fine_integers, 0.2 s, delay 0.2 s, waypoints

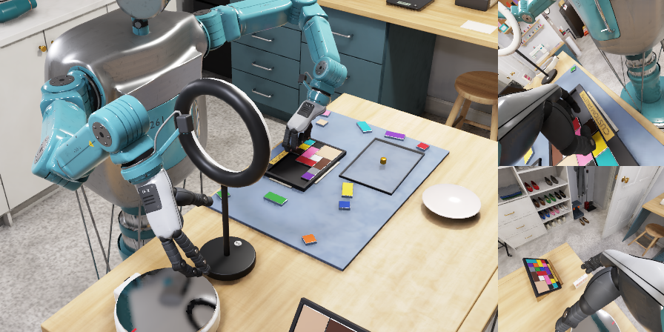R 631 -432 329, 25 61 -75, 50 -75 -44, 96, tips 15 -12 123, 21 106 124, 4 106 125. L 371 246 34, -5 -1 -100, 3 100 -1, 18, tips 17 -24 107, 17 -70 108, 6 -43 73. Base. Camera 1172 -1025 1010, -50 66 -57, 80 60 -1
63111,-43154,32868,-24409,-5591,-5412,9600,1504,-1194,12310,2121,10565,12425,405,10620,12531,37075,24603,3446,-439,-30869,95,1771,1688,-2401,10662,1689,-7030,10776,633,-4314,7345,0,0,0

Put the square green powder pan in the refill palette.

63126,-43194,32892,-24432,-5592,-5399,9600,1501,-1190,12311,2123,10560,12426,403,10617,12532,35321,14849,5094,-1592,-30923,86,1958,1684,-2255,10663,1697,-7196,10776,634,-4302,7321,-74,6,0
